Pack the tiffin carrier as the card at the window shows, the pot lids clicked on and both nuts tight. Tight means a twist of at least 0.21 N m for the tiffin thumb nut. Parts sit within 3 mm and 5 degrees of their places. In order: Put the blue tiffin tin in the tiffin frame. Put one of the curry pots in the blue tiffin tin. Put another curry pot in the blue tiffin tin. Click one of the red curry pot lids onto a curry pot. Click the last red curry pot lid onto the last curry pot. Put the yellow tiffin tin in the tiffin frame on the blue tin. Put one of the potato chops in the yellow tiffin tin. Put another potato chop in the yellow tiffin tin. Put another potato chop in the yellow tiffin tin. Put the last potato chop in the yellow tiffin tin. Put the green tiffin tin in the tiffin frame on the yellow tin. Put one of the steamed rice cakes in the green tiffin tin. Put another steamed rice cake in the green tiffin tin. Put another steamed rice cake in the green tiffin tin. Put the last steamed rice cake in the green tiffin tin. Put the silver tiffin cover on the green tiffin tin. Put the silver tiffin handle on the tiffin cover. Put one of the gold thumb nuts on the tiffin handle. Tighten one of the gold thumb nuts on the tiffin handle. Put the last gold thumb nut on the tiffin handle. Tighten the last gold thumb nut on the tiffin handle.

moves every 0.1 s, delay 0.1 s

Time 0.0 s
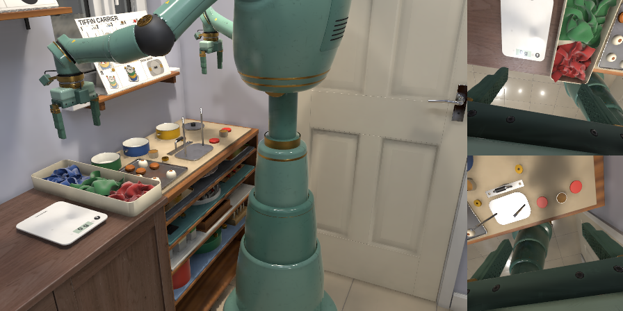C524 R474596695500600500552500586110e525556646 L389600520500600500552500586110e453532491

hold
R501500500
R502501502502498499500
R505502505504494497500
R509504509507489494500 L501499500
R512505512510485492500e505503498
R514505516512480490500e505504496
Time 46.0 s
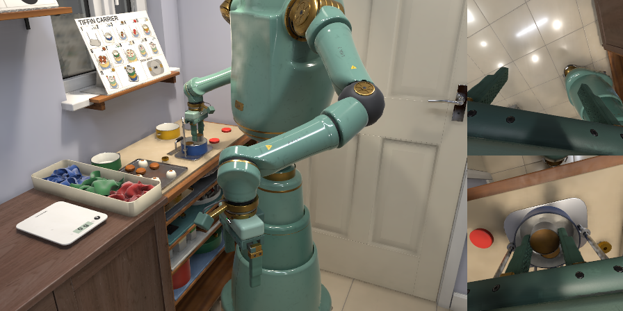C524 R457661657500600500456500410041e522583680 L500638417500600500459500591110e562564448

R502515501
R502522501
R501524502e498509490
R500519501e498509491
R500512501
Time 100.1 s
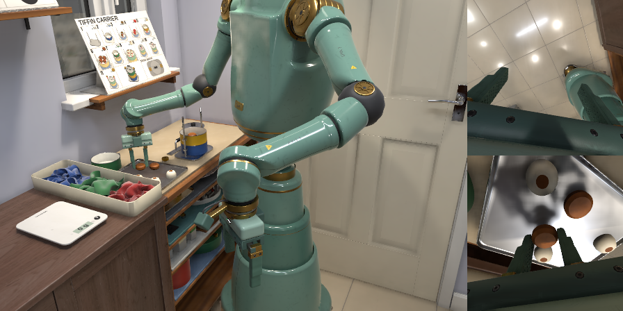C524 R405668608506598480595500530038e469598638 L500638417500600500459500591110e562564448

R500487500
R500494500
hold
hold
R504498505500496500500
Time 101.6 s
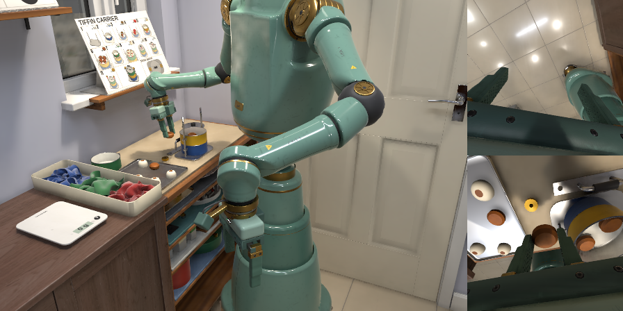C524 R432650647518598492538501592038e489592671 L500638417500600500459500591110e562564448

R545488536500465499500e538481525
R547491527500467499500e541484518
R546495519501470499500e541486511
R539502512501475499500e536492503
R530509508500482499500e528497497
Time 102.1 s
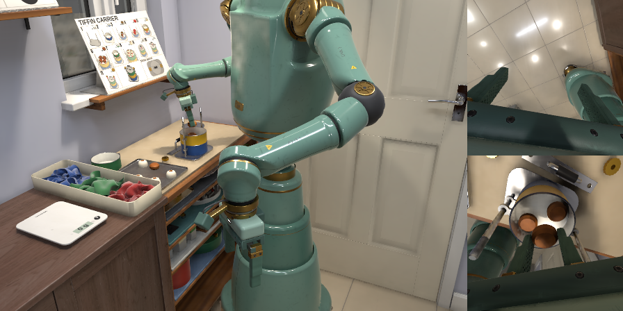C524 R454645662520598503481500598038e509584683 L500638417500600500459500591110e562564448

R517512504500490499500e516501494
R506511503
R501507501
hold
hold
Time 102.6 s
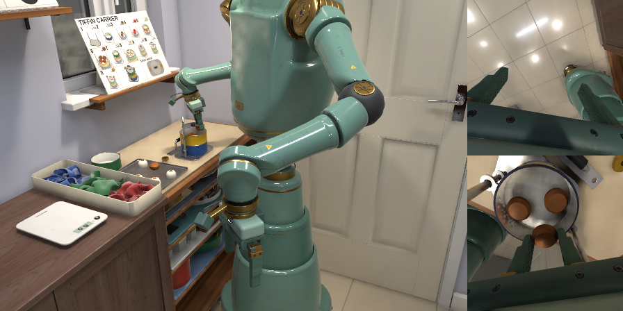C524 R460650664520598506468501595038e517584681 L500638417500600500459500591110e562564449

hold
R499502500
R499506499
R499512498
R501518498
R501519499
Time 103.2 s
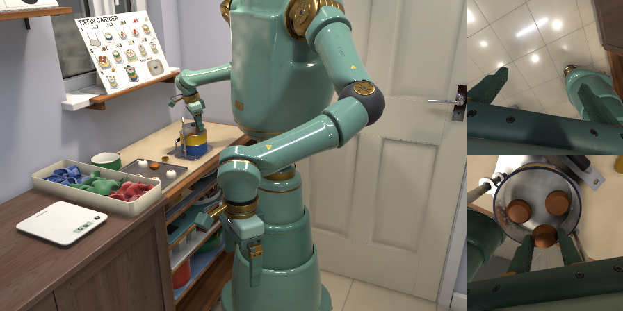C524 R460653664520598506468501595038e517585680 L500638417500600500459500591110e562564448

R500517499
R499513500
R500508500
R500504500
R500501500500500500505
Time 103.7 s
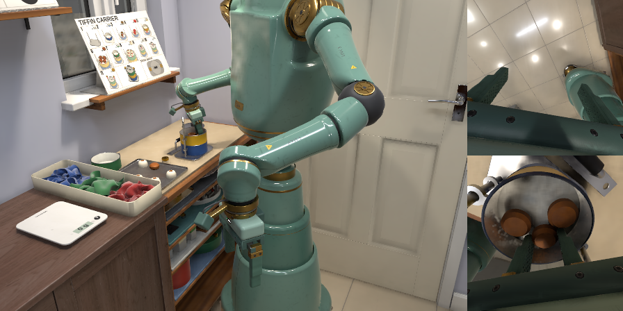C524 R460661663520598506468501595038e516588677 L500638417500600500459500591110e562564448

R500500500
hold
hold
hold
hold
R498493500
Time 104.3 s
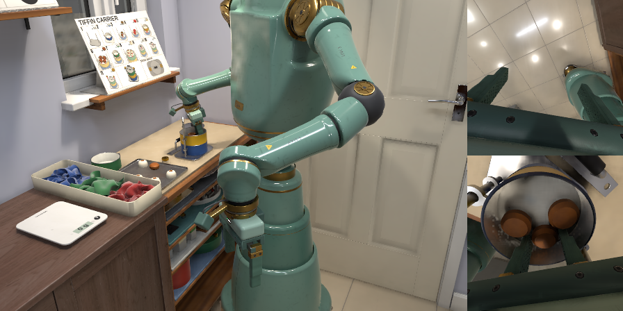C524 R460661663520598506468501595043e516588677 L500638417500600500459500591110e562564448

R495485500e499499503
R493475498
R492471495500500501500
R488475485499500502500
R483483473498500504513
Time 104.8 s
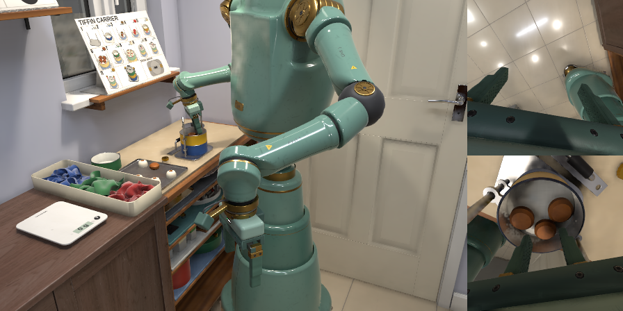C524 R457651662519598506468500595043e514586680 L500638417500600500459500591110e562564448

R472493461498500507500e480514487
R464501455498501509500e476521477
R459508454497501511500e475523471
R458514457496501512500e479521470
R457520460496500514500e483518470
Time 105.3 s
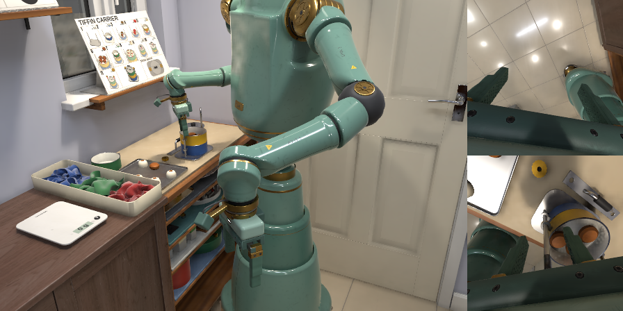C524 R443649642507600502469500595056e505593671 L500638417500600500459500591110e562564448

R458524463496500514500e484515472
R460527468496500513500e485512475
R464527473496500512500
R472525480497500509500
R480522488499500506500
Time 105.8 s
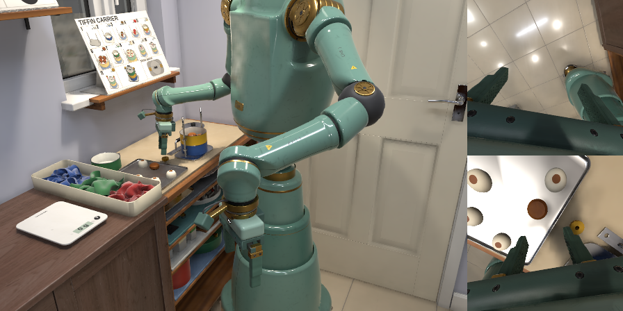C524 R422662624486599495470501595056e495600657 L500638417500600500459500591110e562564448

R488517494
R494511498
R498506500499500501500
hold
hold
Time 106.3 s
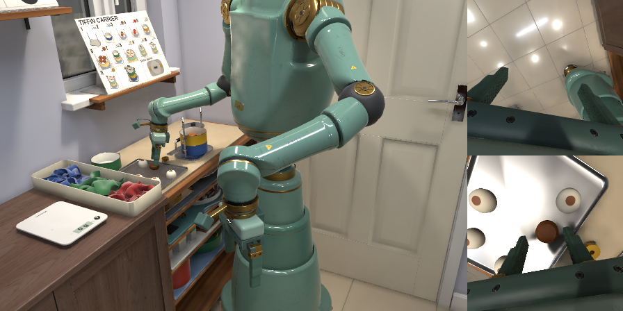C524 R416670620481598493470501595056e491601653 L500638417500600500459500591110e562564448

hold
R498507500
R497513500
R497514500
R498511500
